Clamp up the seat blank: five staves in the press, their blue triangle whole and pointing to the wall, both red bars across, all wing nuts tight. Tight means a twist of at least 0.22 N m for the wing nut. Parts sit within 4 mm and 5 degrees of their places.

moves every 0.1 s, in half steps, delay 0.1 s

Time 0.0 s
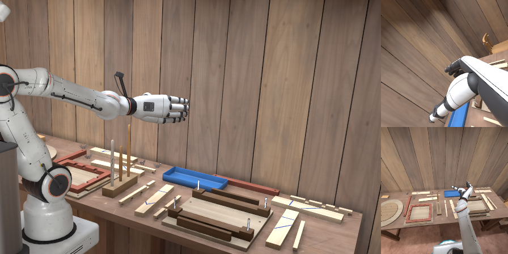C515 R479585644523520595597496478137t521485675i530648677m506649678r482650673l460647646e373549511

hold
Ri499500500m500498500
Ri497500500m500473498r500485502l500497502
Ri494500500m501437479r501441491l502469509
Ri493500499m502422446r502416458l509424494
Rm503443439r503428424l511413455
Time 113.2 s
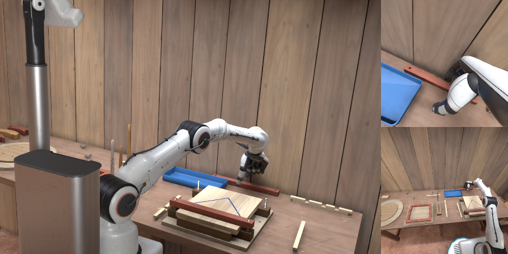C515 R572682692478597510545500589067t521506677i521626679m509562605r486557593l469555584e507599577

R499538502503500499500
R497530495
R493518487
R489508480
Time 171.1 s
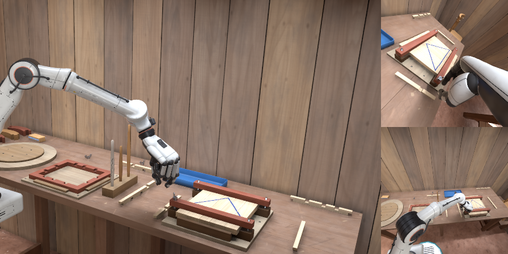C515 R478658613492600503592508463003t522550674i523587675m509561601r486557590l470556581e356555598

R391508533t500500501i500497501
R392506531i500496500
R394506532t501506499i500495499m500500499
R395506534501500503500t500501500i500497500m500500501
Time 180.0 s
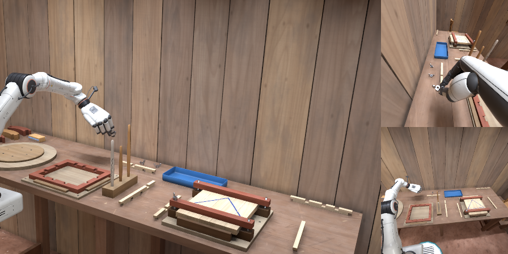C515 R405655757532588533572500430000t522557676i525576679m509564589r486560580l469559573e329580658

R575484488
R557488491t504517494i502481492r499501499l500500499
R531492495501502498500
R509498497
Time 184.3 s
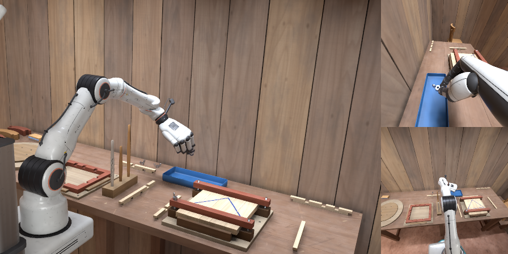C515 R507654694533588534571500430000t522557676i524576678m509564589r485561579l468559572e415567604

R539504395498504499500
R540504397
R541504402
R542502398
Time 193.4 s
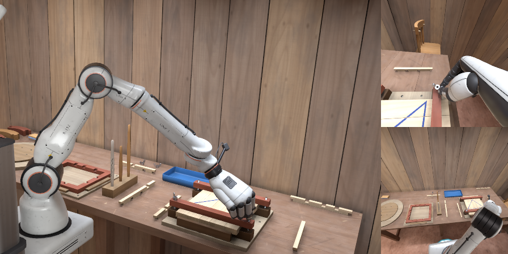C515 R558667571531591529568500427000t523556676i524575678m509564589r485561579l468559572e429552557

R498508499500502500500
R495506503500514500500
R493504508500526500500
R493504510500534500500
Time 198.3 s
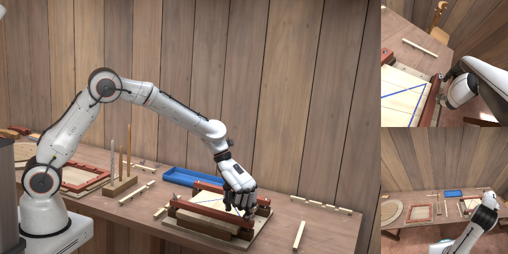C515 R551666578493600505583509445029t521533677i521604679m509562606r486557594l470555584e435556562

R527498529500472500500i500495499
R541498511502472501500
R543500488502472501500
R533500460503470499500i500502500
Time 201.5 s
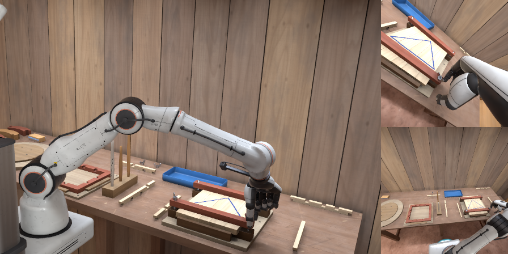C515 R563667564497600492537509593029t521533677i521604678m509562606r486557594l470555584e457575544

R460498502499474502500i500495500
R472498510499482502500i501494499
hold
hold
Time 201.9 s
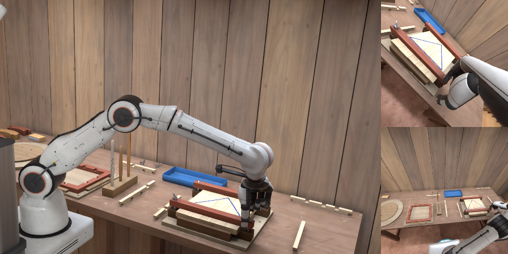C515 R557666563499600492522509597026t521533677i521598678m509562605r486557594l470555584e456573543

hold
R499480497t500503500i500500501
R501458498t500508500i500495501
R506448508504500499500t500512500i500490501
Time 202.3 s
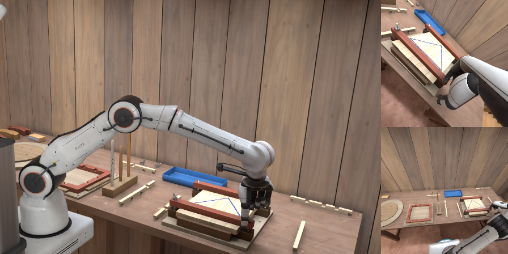C515 R557662563498600492522509597023t521536677i522597678m509562605r486557594l470555584e456573543

R511458524509500497500t500503499i500497499
R516488543511500497500t501509498i501491498m500500497r500500498l500501498
R519520552509500499500t500502500i500497500m500501500r501500500l500500501
R516536543504500499500t500503500i500495500m500500499l501500500
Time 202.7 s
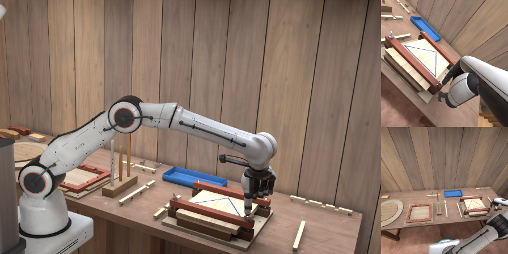C515 R560658570499600498522502597010t522544676i522589677m509562604r486557593l469556583e456574543

R509534526t500507498i501491497m500500497r500501497l501500498
R500532513t500500501i499500500m500500501r499500501l501500500
R497530503501502498500t500503499i500497499m500500501r499500500l500501500
R498520499501510498500t499496501i499506502m500500503r500499502l500500502
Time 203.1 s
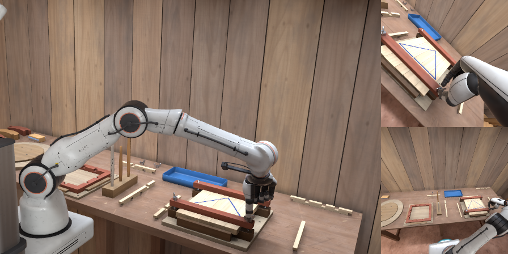C515 R562666575499600499522501597004t522548676i522584677m509562603r486557592l470555583e460578545

R499506497501522498500t500498501r500500501
R499496497501538498500
R496496499501552498500
R496496501501560498500
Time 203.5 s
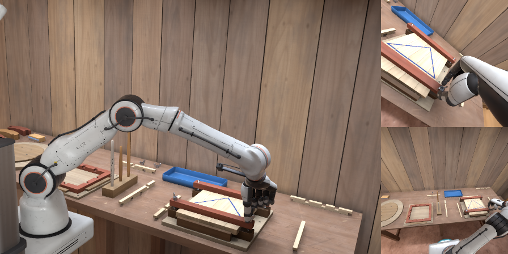C515 R563668575499600500543501590008t521545677i522587678m509562605r486557594l470556584e456573546

R497496501499562497500
R497496501499562497500
R497496501499558497500
R497496501499552497500
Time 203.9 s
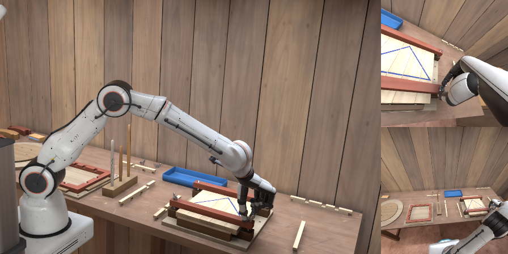C515 R562668575498600501582501557009t520544677i522588678m509562605r486557594l470556584e444562549

R497496501497546497500
R498496499497542497500t502501499
R497496501498538499500
R497496501498534499500t502501499
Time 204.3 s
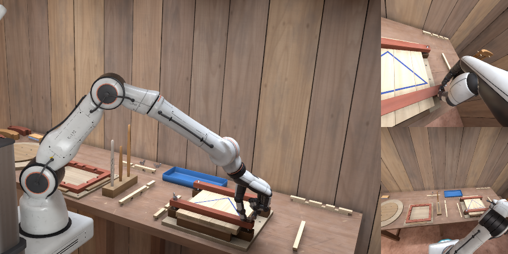C515 R562668575499600501595501531009t520545677i522588678m509562605r486557594l470556584e440559552

R497496501498534499500
R497496501496532499500t502505499i500496499m500500499r500500499
R499496502496532499500t502510498i501491498m500500496r500500496l500501497
R500496500498534499500t502516496i502485495m500499495l501501496
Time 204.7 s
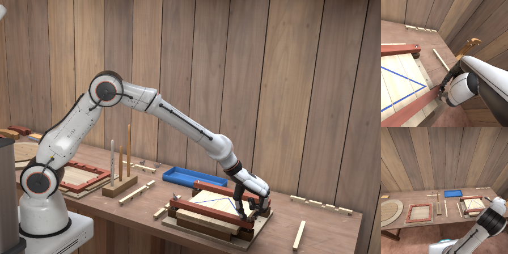C515 R562668575499600501600501506009t520545676i522588678m509562605r486557593l470556584e438557554

R498496499498536499500i502486496m500500495r500500496
R497496501498542499500t503511497i501490497m500500495r500500496l501501496
R497496501498550499500t504504499i501495499m500500496r500500496
R498496499496554501500t504501500i500497499m500500496r500501496l500501497
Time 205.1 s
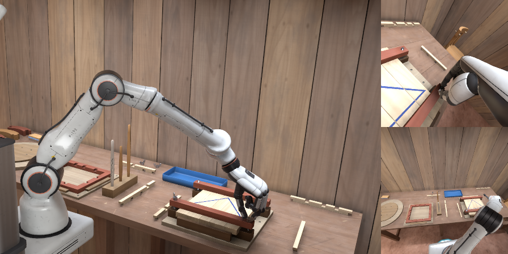C515 R562668575500600502597501476000t518551675i523583677m509562598r486557588l470557579e438557558

R498496499496558501500t505499501i500499500m500500496r500501496l500501497
R498498499498562499500t503500501m500500496r500501496l500501497
R496498499498562499500t504499500i499501500m500501498r500502498
R496498501497562501500t504499500m500500501r500501501l501499501
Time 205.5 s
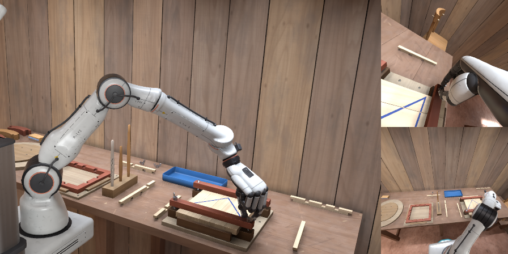C515 R563668575501600502578501437003t516549676i523584677m509562594r486558583l469558575e441561563

R496498499497562503500i499501500m500500503r500500503l501498503
R496498499497544503500t506499501i499501500m500499505r500499504l501498504
R496498499497518501500t506499501i499501500m499500505r500499504l500499504
Rr500500503
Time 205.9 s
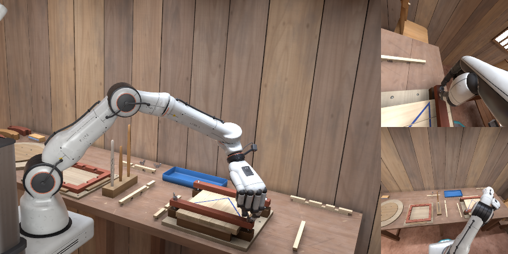C515 R563668575500600501551501414005t515548675i523585677m509562597r486558587l470556578e448568569

R494498498t507499501i499502501m500500503r500500503l500500502
Rl501500502
R494498498500494500500m500500502r500499502
R494498498500484500500i498502500m500500502
R494498498499474502500
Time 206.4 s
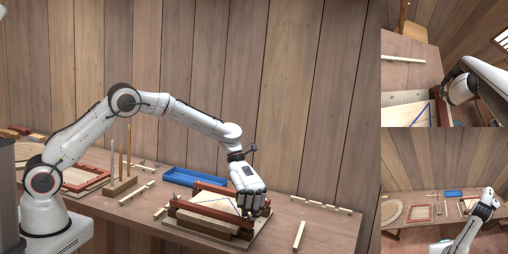C515 R563668575500600501552500415005t515547676i524585678m509562601r486558590l470556582e448568569

R496498499500468500500l500500501
R497492497500466500500r499500501
R497486497500466500500
R497470497501474498500t501502500i500499500
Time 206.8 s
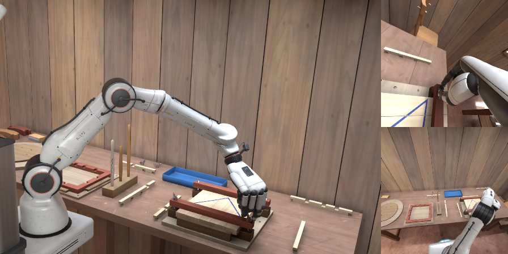C515 R562668575499600500570501429007t520546677i522586678m509562603r486557591l470556583e444564566

R496454499501486498500
R483446507501488498500t500499500i500501500m499500503r500500502l500499502
R463450518500486500500
R440462532500484500500
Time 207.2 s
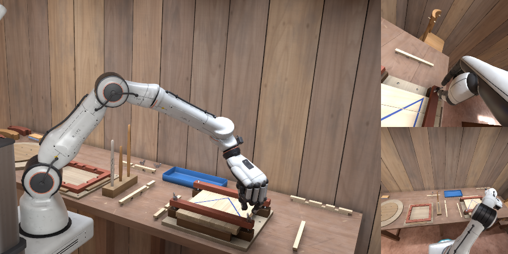C515 R560658576500600500581500441006t521547677i522587678m509562604r486557593l470556584e436557563

R422482541500480500500t500499500
R410500545500476500500
R405508548502474501500
R406510546501474503500
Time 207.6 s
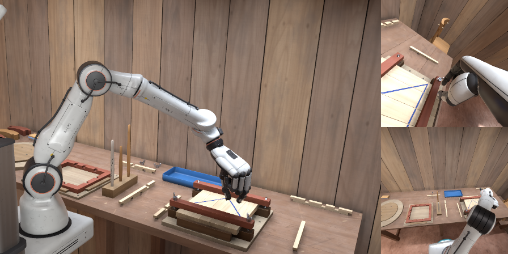C515 R543656585501600500589499455008t521546677i522588678m508562606r486557594l469555585e420548561

R407512544501474503500
R406510546501472503500
R406508546501474503500
R405508548501474503500
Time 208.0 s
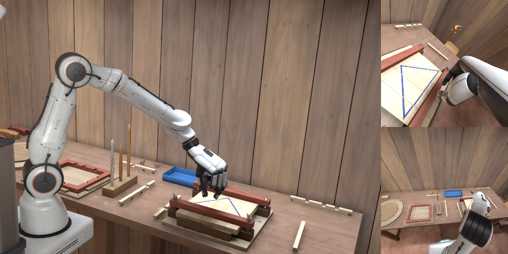C515 R525658594501600500596499471008t521545677i522588678m508562606r486557594l469555585e409545558

R405510550501476503500
R412510546501478503500
R422512541501482504500
R435514532501488504500
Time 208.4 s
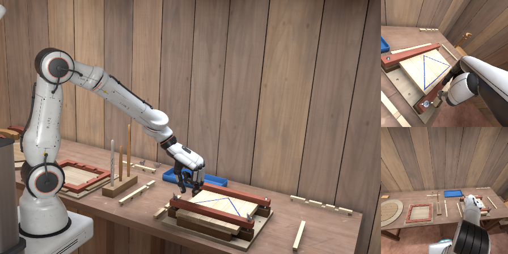C515 R503660605501600500600499491008t521545677i522588678m508562606r486557594l469555585e395542553

R451516524501494503500
R470512516
hold
hold
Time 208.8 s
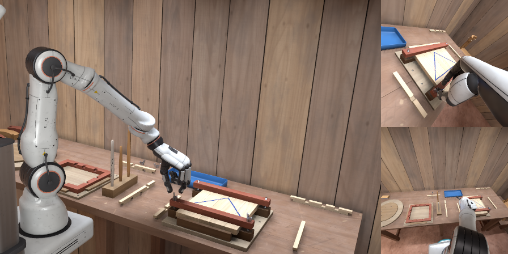C515 R494663609501600500600499495008t521545677i522588678m508562606r486557594l469555585e393542552

hold
hold
hold
hold
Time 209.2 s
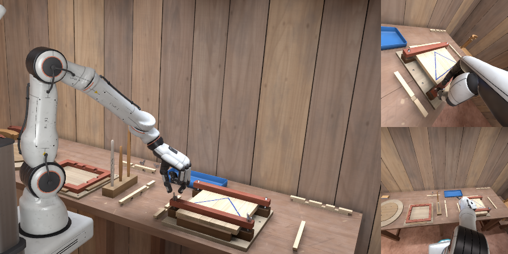C515 R494663609500600500600500495008t521545677i522588678m508562606r486557594l469555585e393542552

R502500501
hold
hold
hold
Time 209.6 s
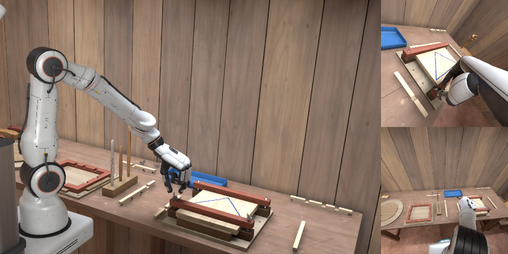C515 R494663610500600500600500495008t521545677i522588678m508562606r486557594l469555585e393542552

R499506497
R502514494
R502518494499500502500
R501518496
R501512498500510500500
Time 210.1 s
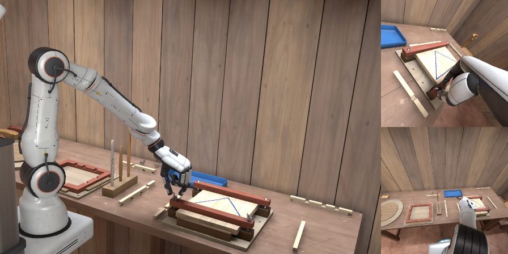C515 R494666609499600500600501495008t521545677i522588678m508562606r486557594l469555585e395542554

R500506500501522498500
R500502500501538498500
R498500499500552500500
R498500499497560501500
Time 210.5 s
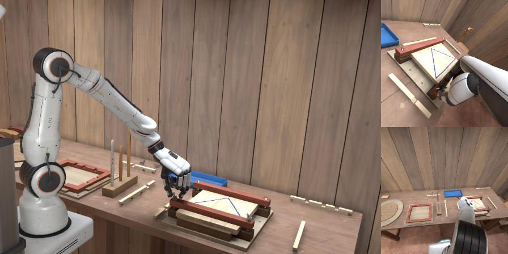C515 R495667609500600501596500473008t521545677i522588678m508562606r486557594l469555585e399543558

R500500500497562501500
R499500502499560502500
R499500502499558502500
R500500500497560501500t502500500
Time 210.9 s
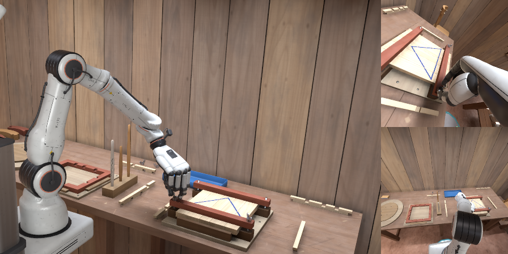C515 R494667609500600501578501437009t520545677i522588678m508562606r486557594l469555585e405545565

R500500500497560501500
R500500500499560502500t504501500i499500500
R500500500499562502500t505501500
R500500500499562502500i499499500
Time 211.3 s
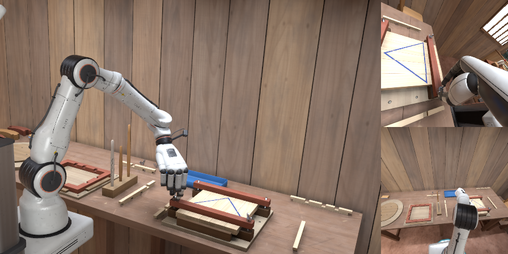C515 R494667609500600501536500407010t518544677i522588678m508562606r486557594l469555585e416551576

R500500500500560500500t506502500i499499500
R500500500502560501500t507502500
R501500498501562503500
R501500498501560503500t508502500i499498500
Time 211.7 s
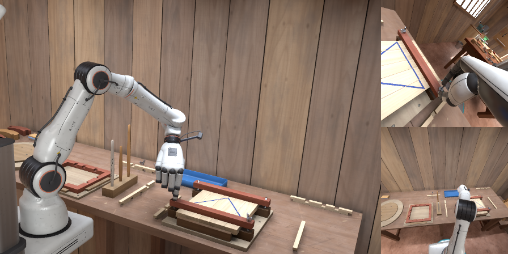C515 R494667609501600500491501400009t518545676i522589678m508562606r486557594l469555585e425556581

R501500498500560500500t509502500
R501500498502562501500
R501500498502562501500t510502500i499498499
R503500499502562501500t511503500
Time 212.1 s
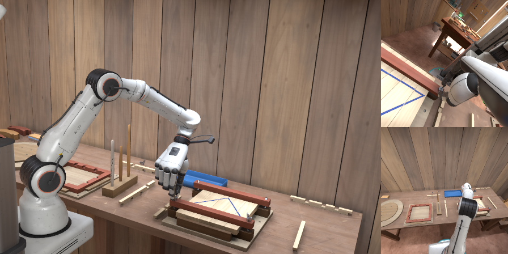C515 R494667609501600500453500412010t518544677i522588679m508562606r486557594l469555585e431560582

R503500499502564501500
R503500499502564501500t512503500
R503500499502560501500t513503500i499497499
R503500499502538501500t514503500
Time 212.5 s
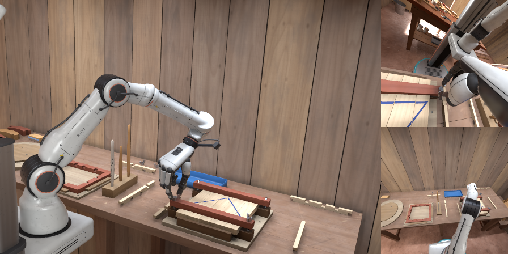C515 R494667609501600499416500446010t517545677i522589679m508562606r486557594l469555585e439565580

R501500498t515503500i499496499
Rt516503500
Rt517503499
Rt518504499i499495499
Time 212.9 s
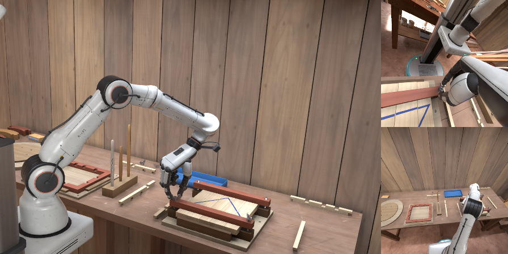C515 R494667609501600499411500454010t517545677i522589679m508562606r486557594l469555585e439565579

R503500499502494501500t518504499
R503500499502482501500t519504499i499495498
R503500499500474500500
R503498497501470498500t517504499i499495498
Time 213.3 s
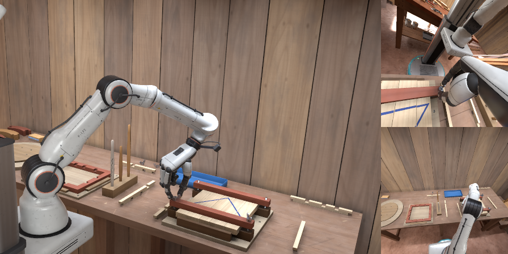C515 R494667609500600500415500447009t520545676i522588679m508562606r486557594l469555585e439565580

R503492497501468498500
R504482495501470498500t507502499i499497499
R504464493500480500500t497505499i500495499m500500498r500500499l501500498
R501452498500490500500t492511497i501494498m500499495r500500496l501501496
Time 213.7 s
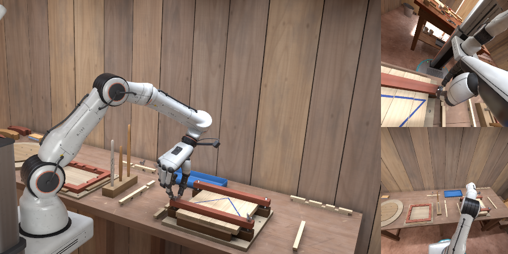C515 R494666610500600501430501428010t529544677i522586677m508562606r486557594l469555585e435563581

R500458527501492498500t493507498
R500470561501488496500t497496501i499505501m500500502r500500502l500500502
R497482583502480492500m500500503r500500503l500500503
R494492594505470491500m500500503
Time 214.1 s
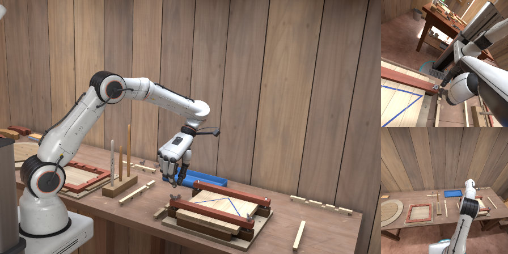C515 R494657615501600502437502423000t522552675i523581676m509562602r486557591l470556582e433562583

R493496596505466489500r500500501
R497496596506466487500l501500500
R497496589508466488500
R497494583508466488500
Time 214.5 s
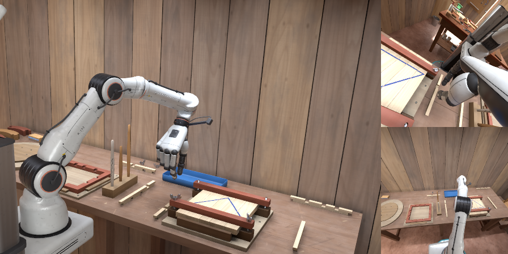C515 R494656636508600505457508410008t522546676i522587678m509562606r486557594l470556585e430565592

R498492581507464485500
R496492579505466485500
R495494582505466485500
R494498580505466485500
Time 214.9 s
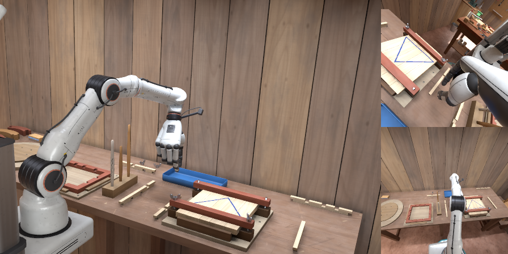C515 R494655657516598512485515402008t522545676i522587678m509562606r486557594l470556585e424569601

R495498578505466485500
R496496579503466484500
R497496577503468484500
R498496579503466482500
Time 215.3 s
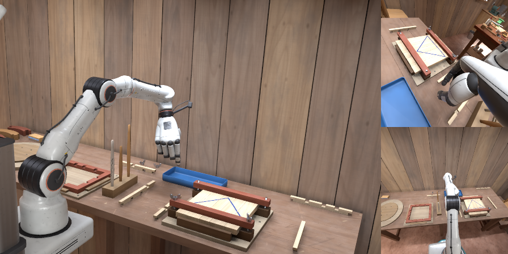C515 R493655675522596518512516402008t522545676i522587678m509562606r486557594l470556585e420572607

R501496578502468482500
R500494580500468481500
R497498583500468481500
R496500587500468481500
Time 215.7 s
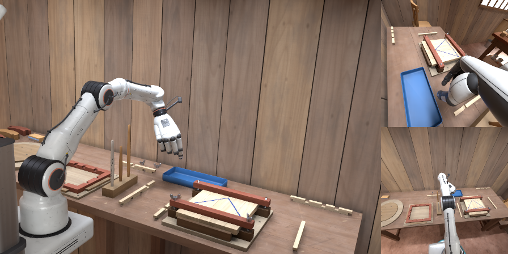C515 R493654690529593523534513407008t522545676i522587678m509562606r486557594l470556585e417576612

R497498589500468481500
R499494590500468481500
R501494584499472483500
R499496571498478485500
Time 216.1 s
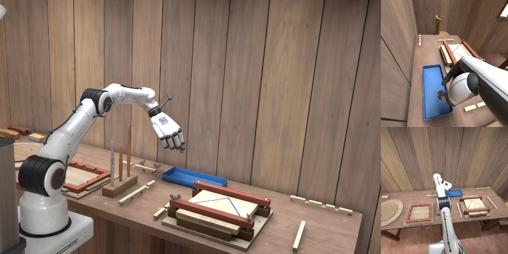C515 R493653712535589529558504418008t522545676i522587678m509562606r486557594l470556585e413589622

R498498541
hold
R502496501503498499500
R501496498503498499500
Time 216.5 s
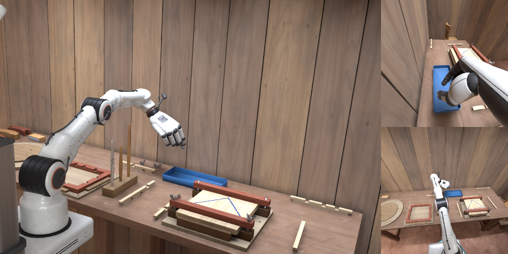C515 R493653720538588530563500422008t522545676i522587678m509562606r486557594l470556585e413593625

hold
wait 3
R501498496
hold
R501498496
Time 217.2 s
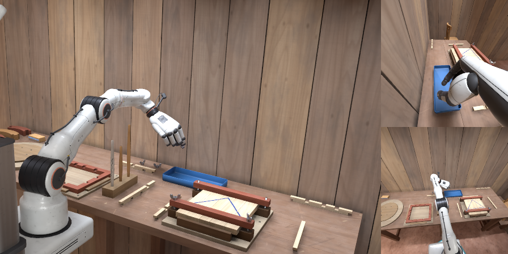C515 R493653720538587531564500423008t522545676i522587678m509562606r486557594l470556585e412592625

hold
hold
B500503500
B501512500
B501525500
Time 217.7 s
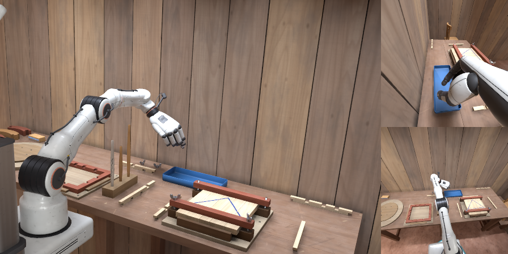C515 R493653720538587531564500423008t522545676i522587678m509562606r486557594l470556585e412592625

B501538500
B502547500
B502555499
R498498499 B502559499
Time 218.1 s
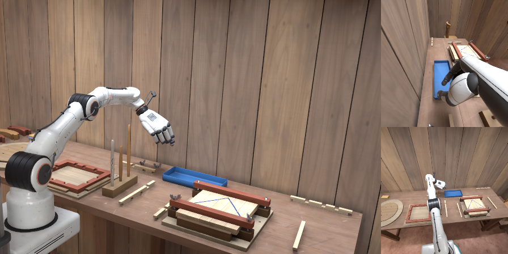C515 R474653730538587532564500423008t522545676i522587678m509562606r486557594l470556585e393592634

B503563500
B503560500
B502557500
B502551500
